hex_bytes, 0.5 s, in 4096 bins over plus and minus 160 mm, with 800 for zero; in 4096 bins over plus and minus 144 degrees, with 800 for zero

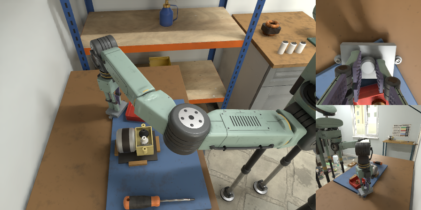R -166 581 556, 0 100 0, 43 0 90, 20. Camera 632, 0 73 69, 100 0 0

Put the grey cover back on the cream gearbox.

7FE7FC6D1800800800EB1
